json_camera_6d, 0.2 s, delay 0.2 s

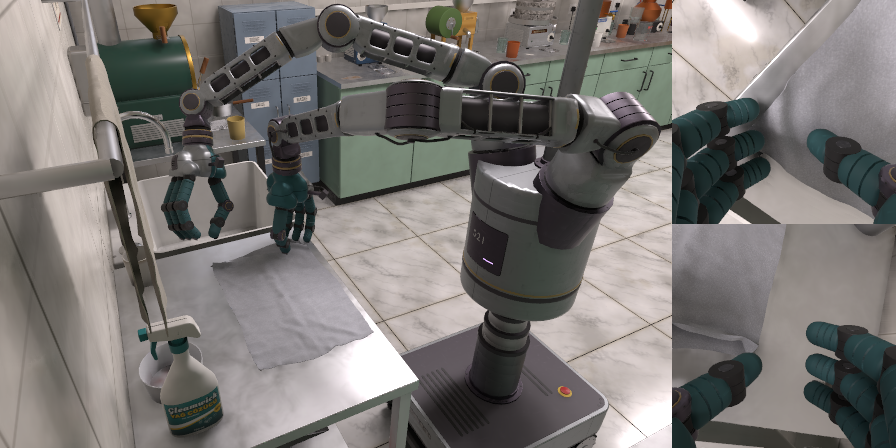R -376 15 1341, 4 100 -1, -71 2 -70, 47, tips 0 -39 232, 37 35 235, 0 36 234, -37 36 234. L -139 46 1482, 0 86 51, -34 48 -81, 45, tips 0 40 231, 37 -38 234, 0 -34 233, -37 -28 234. Camera 1695, 0 -86 -52
{"right": {"position": [-0.376, 0.015, 1.341], "rotation": [0.702, -0.035, -0.712, -0.711, 0.021, -0.703], "gripper": 0.047, "thumb": [0.000, -0.039, 0.232], "index": [0.037, 0.035, 0.235], "middle": [0.000, 0.036, 0.234], "ring": [-0.037, 0.036, 0.234]}, "left": {"position": [-0.139, 0.046, 1.482], "rotation": [0.940, 0.176, -0.293, -0.342, 0.480, -0.808], "gripper": 0.045, "thumb": [0.000, 0.040, 0.231], "index": [0.037, -0.038, 0.234], "middle": [0.000, -0.034, 0.233], "ring": [-0.037, -0.028, 0.234]}}

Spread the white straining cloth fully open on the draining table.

{"right": {"position": [-0.377, 0.016, 1.341], "rotation": [0.701, -0.035, -0.712, -0.712, 0.022, -0.702], "gripper": 0.047, "thumb": [0.000, -0.038, 0.232], "index": [0.037, 0.035, 0.235], "middle": [0.000, 0.036, 0.234], "ring": [-0.037, 0.036, 0.234]}, "left": {"position": [-0.137, 0.018, 1.466], "rotation": [0.940, 0.173, -0.295, -0.342, 0.484, -0.806], "gripper": 0.049, "thumb": [0.000, 0.040, 0.232], "index": [0.037, -0.039, 0.235], "middle": [0.000, -0.037, 0.234], "ring": [-0.037, -0.030, 0.235]}}
